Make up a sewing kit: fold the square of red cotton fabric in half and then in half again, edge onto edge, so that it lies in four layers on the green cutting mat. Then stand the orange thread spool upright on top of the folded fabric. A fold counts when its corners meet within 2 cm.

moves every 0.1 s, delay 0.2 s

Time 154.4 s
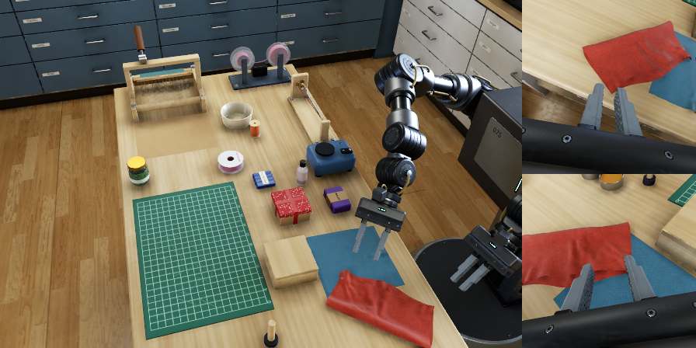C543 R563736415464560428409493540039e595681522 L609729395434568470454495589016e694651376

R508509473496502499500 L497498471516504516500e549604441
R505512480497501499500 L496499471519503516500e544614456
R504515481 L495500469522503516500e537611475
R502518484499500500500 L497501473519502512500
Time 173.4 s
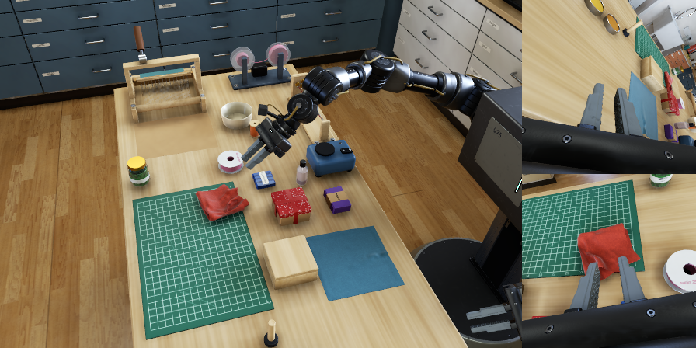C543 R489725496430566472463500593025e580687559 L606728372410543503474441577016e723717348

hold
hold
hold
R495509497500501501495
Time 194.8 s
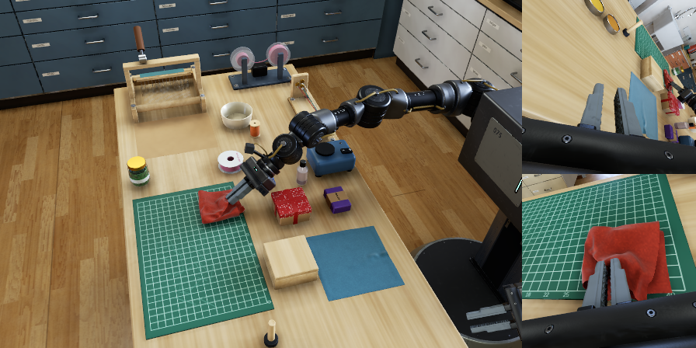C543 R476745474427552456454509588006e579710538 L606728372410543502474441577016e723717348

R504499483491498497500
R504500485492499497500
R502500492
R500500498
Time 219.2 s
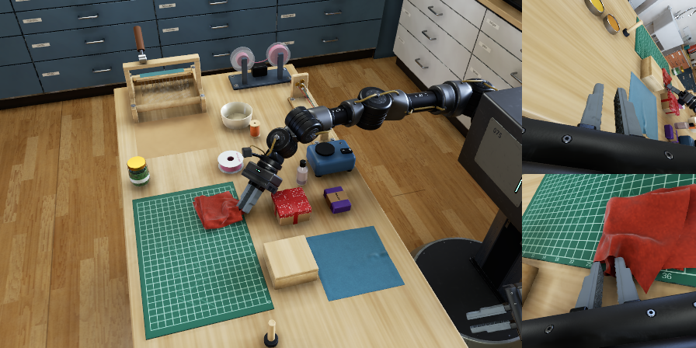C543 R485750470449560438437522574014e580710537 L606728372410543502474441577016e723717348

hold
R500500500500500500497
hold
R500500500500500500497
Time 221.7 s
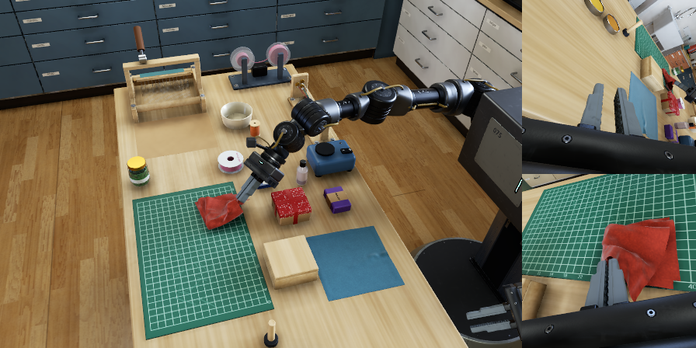C543 R484741469439559447444515581002e581704535 L606728372410543502474441577016e723717348

R500513496496496498500e499511498
R499511498496496499500e497509506
R499506499e497506502
Re499502502
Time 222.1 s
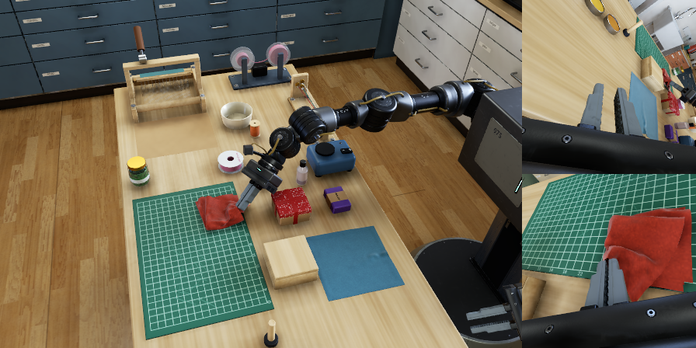C543 R483746468444558440440521577002e581709533 L606728372410543502474441577016e723717348

R500500500499500500500
hold
R500500501
hold
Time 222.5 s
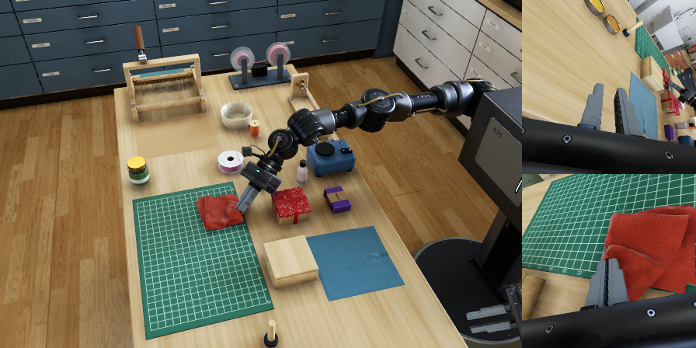C543 R483746467445557439439522576002e581709534 L606728372410543502474441577016e723717348

R500500500500500500514
hold
hold
hold
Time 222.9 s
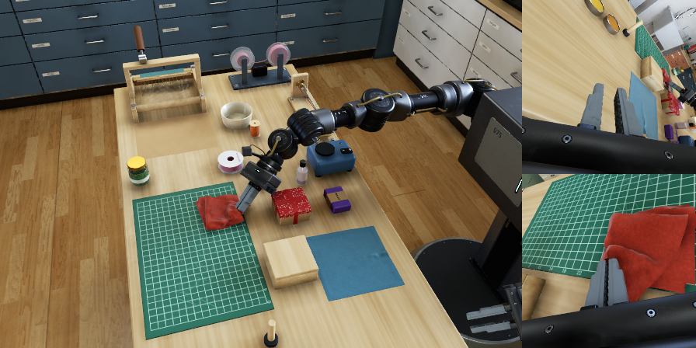C543 R483746467445557439439523576006e581709534 L606728372410543502474441577016e723717348

hold
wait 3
R504494502502500500500e501495499
R507489506504501499500
R511489512507503499500
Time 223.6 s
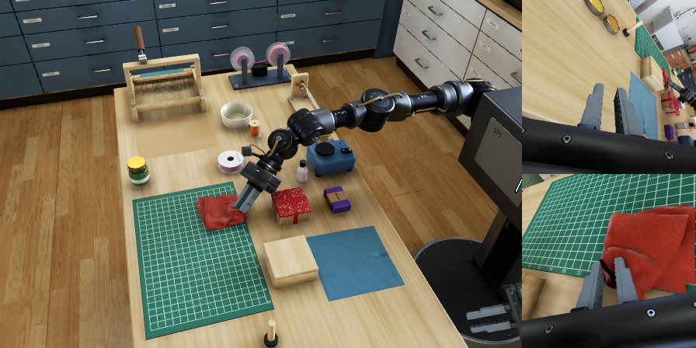C543 R483746468445557439439522576016e581709534 L606728372410543502474441577016e723717348

R512494519510507499500
R511497525512510499500
R509500525513512499500
R505500516509509499500
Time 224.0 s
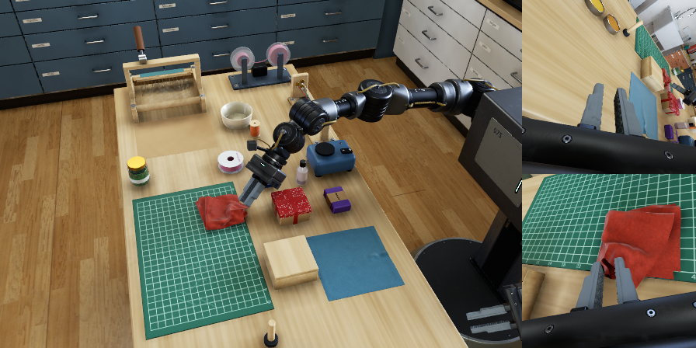C543 R487743474442564450445514582016e579703544 L606728372410543503474441577016e723717348

R502501506504504499500
hold
hold
hold
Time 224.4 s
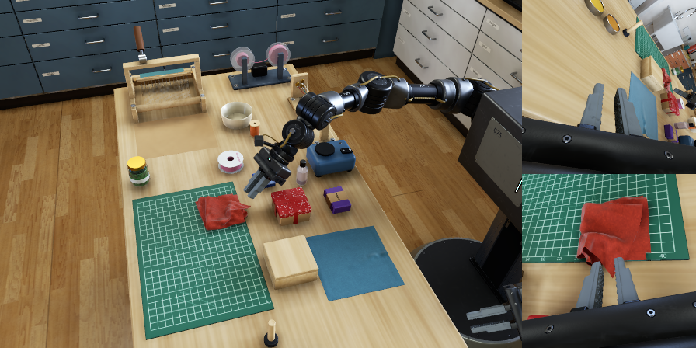C543 R489743479438569463454505588016e579700544 L606728372410543502474441577016e723717348

R501499500500500500512
hold
hold
hold
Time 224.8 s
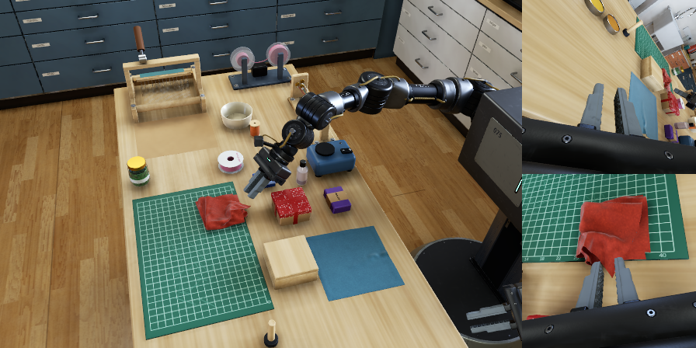C543 R489743479438569463454505588016e579700544 L606728372410543502474441577016e723717348

hold
hold
R498503499499500499500
R496510497498500498500
R495515495497500498500
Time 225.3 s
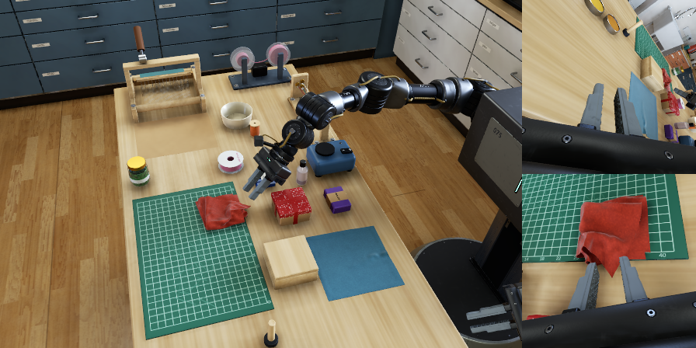C543 R489743479438569463454505588028e579700543 L606728372410543502474441577016e723717348

R494517494497500498500
R493515496
R494513497
R496509498
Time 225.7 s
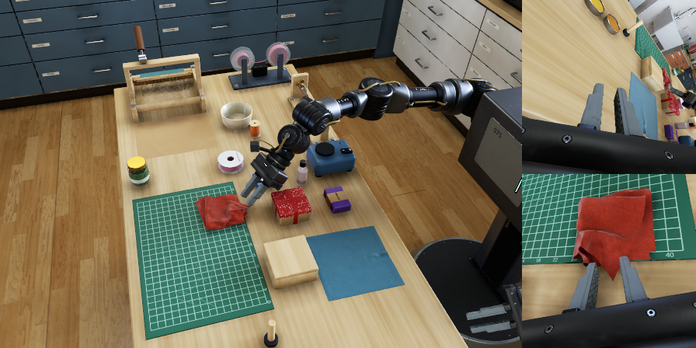C543 R487749477440570461454510588028e580705537 L606728372410543502474441577016e723717348

hold
hold
hold
R500500500500500500497
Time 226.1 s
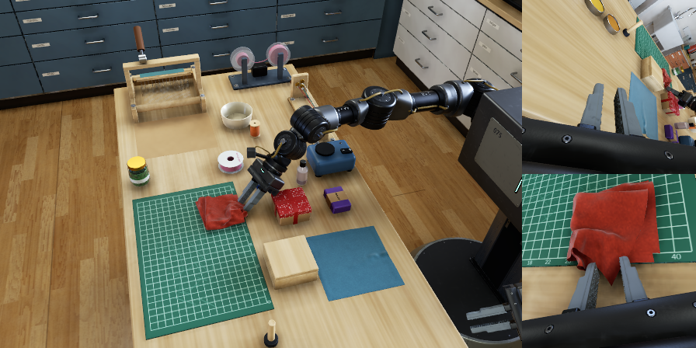C543 R485752477440570461454510588028e581707533 L606728372410543502474441577016e723717348

hold
hold
R500501500501500500508
R500501500501500501497
hold
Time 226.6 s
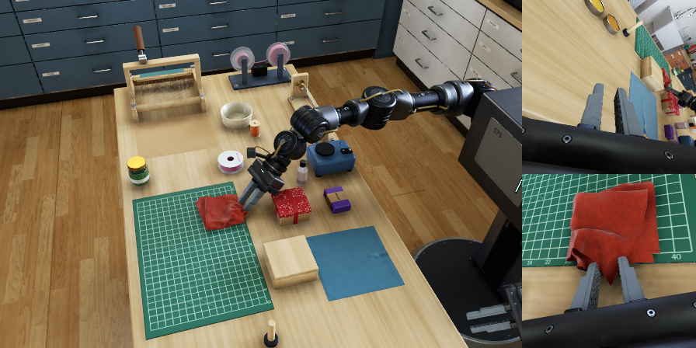C543 R485752476440570461454510588026e582707533 L606728372410543502474441577016e723717348

hold
R500501500500500500497
hold
R500501500501500500497
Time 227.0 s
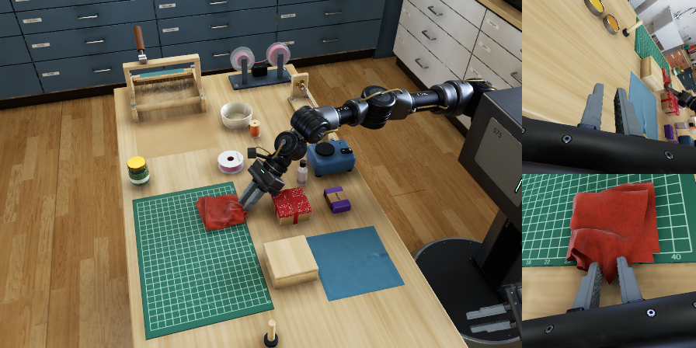C543 R485752477439569461454509588019e581707534 L607728372410543502474441577016e723717348

hold
R500501500500500500497
hold
R499501500500500499497
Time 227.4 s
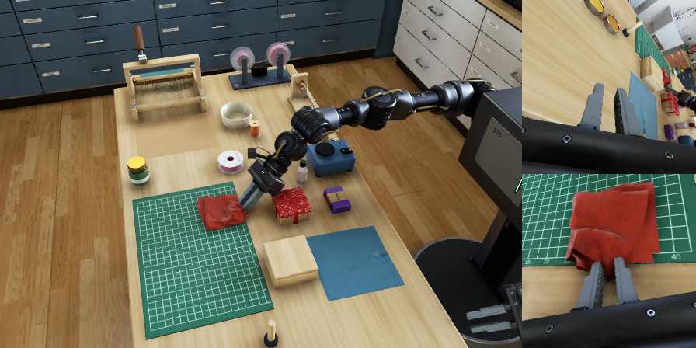C543 R485752476439570462454508588013e581707534 L607728372410543502474441577016e723717348

hold
R500501499500500500497
hold
R500500501500500500497
